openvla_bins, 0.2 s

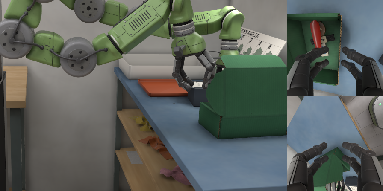R 153 -35 1360, 26 91 31, -89 11 44, 34, tips 18 -26 146, 18 25 147, -18 25 146, -18 -25 146. L 291 -9 1658, -1 99 13, -28 -13 95, 30, tips 19 23 147, 18 -23 147, -18 -23 147, -18 23 147. Base. Camera 531, 5 -96 -27

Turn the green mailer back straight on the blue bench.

141 131 101 136 151 120 71 128 128 128 128 128 128 128 128 128 128 128 128 127 140 136 131 128 129 60 128 128 128 128 128 128 128 128 128 128 128 128 128 128 128
